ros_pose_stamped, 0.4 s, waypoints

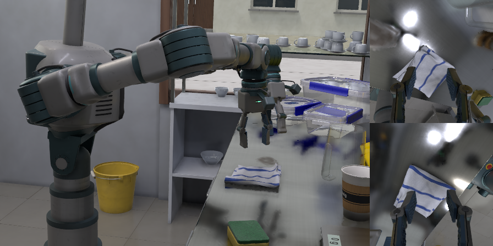R 495 37 131, 7 4 -100, -88 -48 -8, 50. L 544 198 123, 18 -31 -93, 58 -74 35, 50. Base. Camera 565 -1333 501, -18 96 -24, 98 19 3
right_pose: {position: {x: 0.4955, y: 0.0371, z: 0.1306}, orientation: {x: -0.859, y: 0.511, z: -0.019, w: 0.034}}
right_gripper: {position: 0.0497}
left_pose: {position: {x: 0.5436, y: 0.1980, z: 0.1233}, orientation: {x: 0.931, y: 0.316, z: 0.036, w: 0.177}}
left_gripper: {position: 0.0501}
base: {forward: 0.0000, left: 0.0000, turn_left: 0.000}

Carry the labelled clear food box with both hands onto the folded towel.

right_pose: {position: {x: 0.5012, y: 0.0213, z: 0.1459}, orientation: {x: -0.773, y: 0.634, z: -0.026, w: 0.006}}
right_gripper: {position: 0.0594}
left_pose: {position: {x: 0.5627, y: 0.1970, z: 0.1409}, orientation: {x: 0.912, y: 0.393, z: 0.046, w: 0.109}}
left_gripper: {position: 0.0591}
base: {forward: 0.0000, left: -0.0001, turn_left: 0.000}
